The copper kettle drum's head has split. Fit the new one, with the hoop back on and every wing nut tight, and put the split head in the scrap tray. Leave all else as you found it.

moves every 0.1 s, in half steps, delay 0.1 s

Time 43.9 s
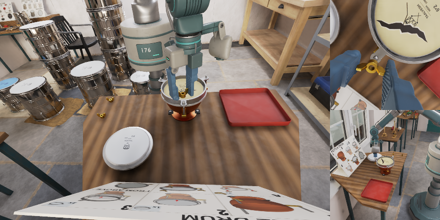C541 R515578349500600500591500542039e494457424

R479494511500504500500
R457492522500508500500
R432490532500510500500
R411490541500512500500
R397490546500516500500
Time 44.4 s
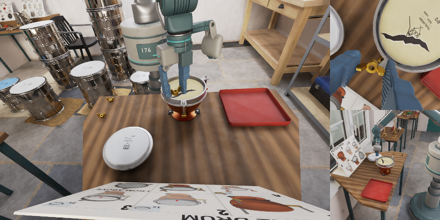C541 R507577353500600500592500538039e490453426

R388490550500518500500
R386492551501518502500
R386494551501518502500
R388502550501518502500
R388512550502518500500
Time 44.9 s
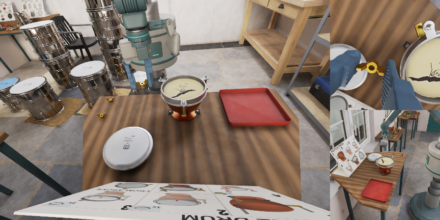C541 R479576366500600500597500523039e475442433

R393530549500518500500
R397546548500516502500
R404560546501514502500
R411568541500514502500
R414574540500514502500
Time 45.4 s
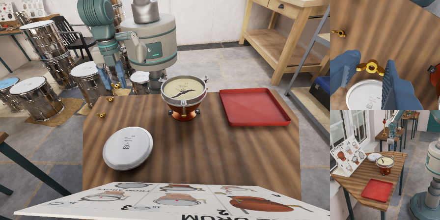C541 R450586379501600500600499508039e459443433

R415576540500514502500
R420578538500514502500
R428580533500512502500
R451578523500508502500
R476572513500504502500
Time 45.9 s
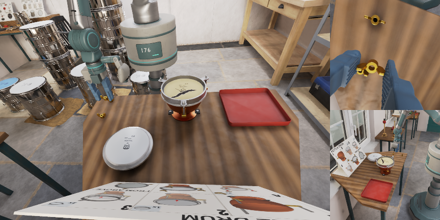C541 R428607388501600500600499495039e442456427

R495556505
R500540502500500502514
R501520502
hold
hold
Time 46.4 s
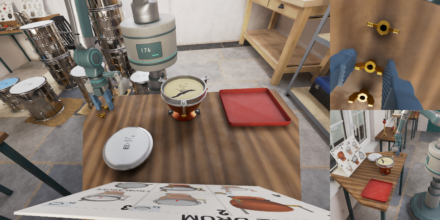C541 R425621390500600501600500493053e438467422

hold
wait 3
R504496501
R506496501
hold
hold
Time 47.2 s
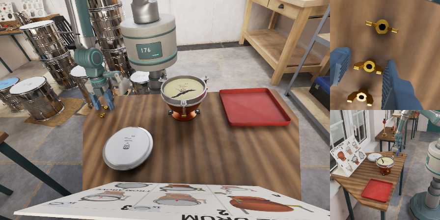C541 R425621390500600500600500493053e438467422

hold
R502474500
R506450500498500500496
R524426496498502500500
R544412490500506500490
R566408484502510500500
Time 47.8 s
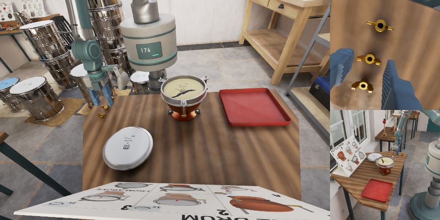C541 R427612389500600499600500493049e440460425

R584412480500512498492
R595414477500512498500
R599414476500514498492
R603420475500514500500
R608428474500516500496
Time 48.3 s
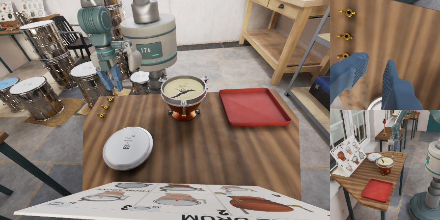C541 R449589383500600499598500482024e458443433

R615444471500516498500
R619462470500516498500
R623484469500518498500
R628498468500518498500
R628506468500518498500
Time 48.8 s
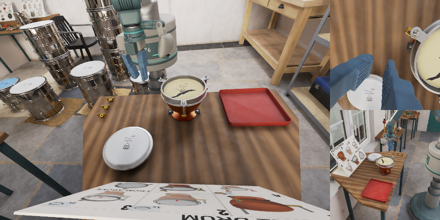C541 R479576375499600499594500467020e476438437

R627508470500516498500
R625508470499516498500
R624510468499518498500
R619512468499518498500
R610516472499516498503
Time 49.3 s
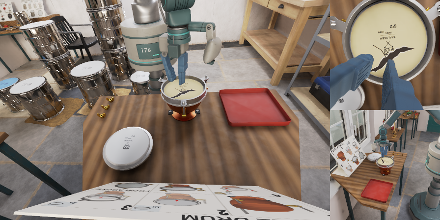C541 R513578366499600500588501452020e494447432

R580528479499510498503
R547542487499506498497
R516546496
R502538500499500498490
R495522503
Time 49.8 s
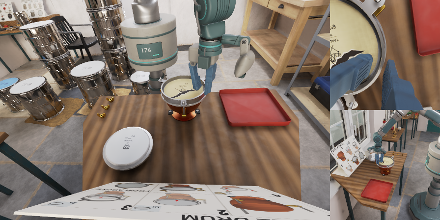C541 R532587361500600500583500444017e505459427

R492508506500500500487
hold
hold
hold
hold
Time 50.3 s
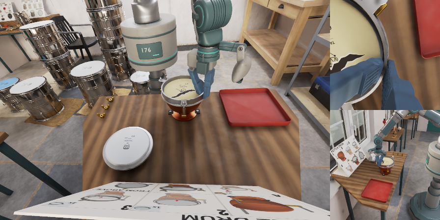C541 R531591362500600500583500444005e505460426

R498498501500500500500
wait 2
R495480503
R493462502502502500500
R489442501502504500500
R481434501501508502500
R446450501501526502500
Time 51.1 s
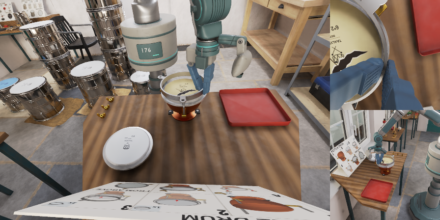C541 R530585362501600500582499443005e503456428

R409474500501546502500
R389490499502556500500
R388492501501556502500
R389496507503556503500
R388496509501554502500
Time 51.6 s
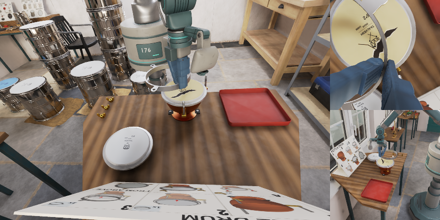C541 R508578361501600499554499416005e490448430

R388494511501552502500
R389494513503552503500
R390496518503552503500
R389496523503552503500
R390498528502550500500
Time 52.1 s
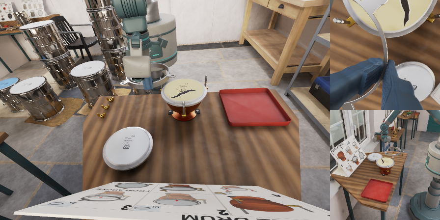C541 R479578364501600499506499400005e475445431

R394502529502550500500
R404526527504544501500
R422554523504536501500
R453582515504522501500
R481598510501510502500
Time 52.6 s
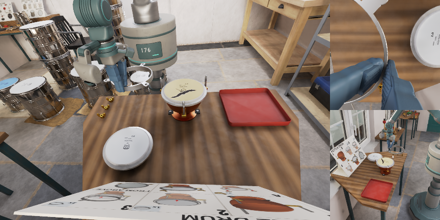C541 R452585370501600499464500407005e460446430

R497606505
R503602503502500500500
R504588501
R504572501
R501552502
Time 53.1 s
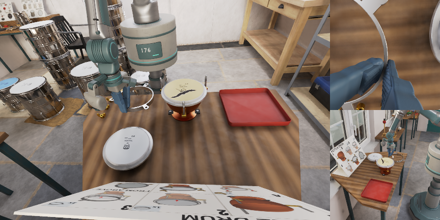C541 R449612371499600500459499409005e457464418

R501536502500500498514
R501516502502500499511
hold
hold
hold
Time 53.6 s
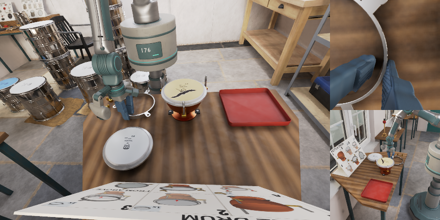C541 R449621371500600500459500409017e456472415

R501498502
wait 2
R500476500500500500505
R502450499
R511422499498494501500
R525408498496488501500
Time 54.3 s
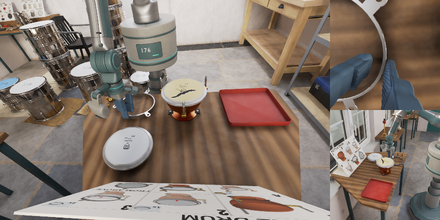C541 R449616371500600500459500409022e457468417

R549402500493476502500
R571404504493466502500
R590410504489458503500
R597414502483456502500
R599422500473460501500
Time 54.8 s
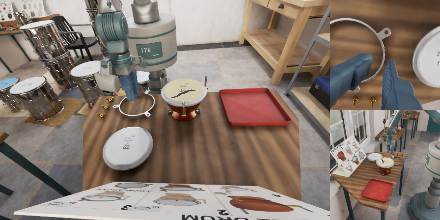C541 R464592370499600493483493402022e467448428

R598430498463464499500
R588450495455472497500
R574468492452480494500
R566478492451486492500
R568480493449488491500
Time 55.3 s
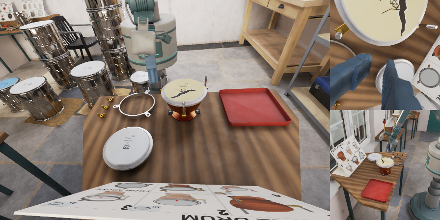C541 R487577369505591460512459409022e479434441

R567480496449488489500
R565480496449488489500
R563478497450486487500
R565482502452484486500
R575490521453474482500
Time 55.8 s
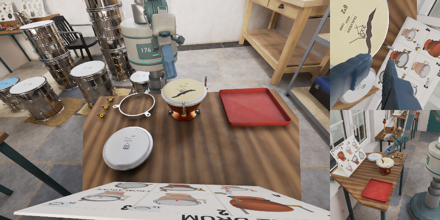C541 R505571367518563424515422439022e488438438

R587500547455460480500
R595510574462448480500
R597518591468440480500
R593528598475436477500
R581536597477438476500
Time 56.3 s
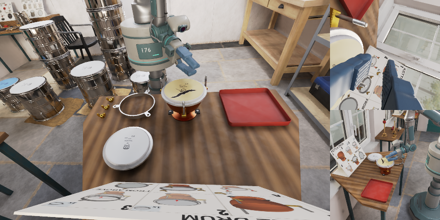C541 R528572381554528421517404477022e495459423

R543548575481452477500
R504556550487468478500
R476556529490482481500
R466550514493490486500
R468534496496494493500
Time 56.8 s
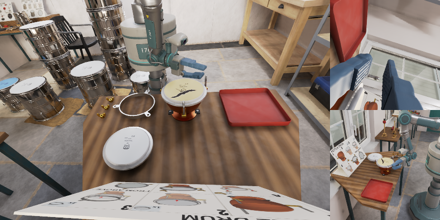C541 R537584397581504442504400497022e488490410

R472518480
R478506474
R481502477500500500491
R489502485
R495504495500500500479
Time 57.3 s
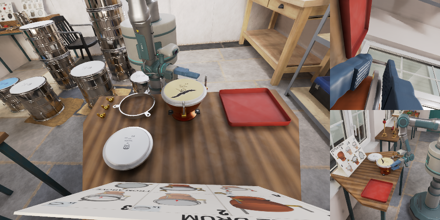C541 R530590392583500444500400500021e477498407

R500502502
R501502502
R501500502
hold
hold
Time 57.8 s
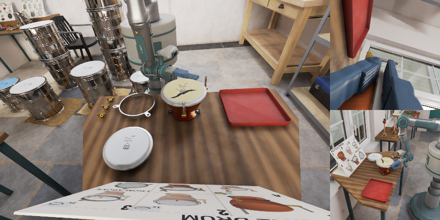C541 R529591391583500444500400500008e476499407

hold
hold
R498498501
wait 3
R501482502
R501464502500500498500
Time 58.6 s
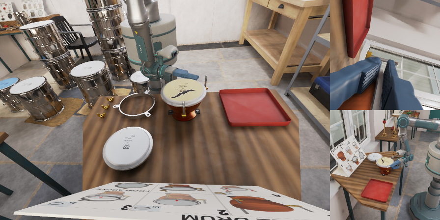C541 R529591391583500444500400500008e476499407

R501446502
R503434503
R521430497500506500500
R543434486500516502500
R570458475501528504500
